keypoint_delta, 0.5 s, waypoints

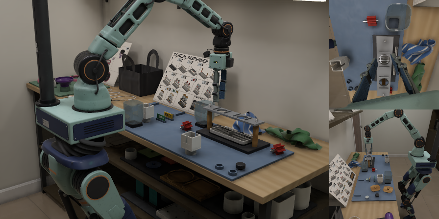R 236 477 1704, 1 100 0, 56 0 83, 45. Base. Camera 669, 0 30 95, 100 -1 0

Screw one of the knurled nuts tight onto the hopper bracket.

R406501615533501488466501510 B500500500
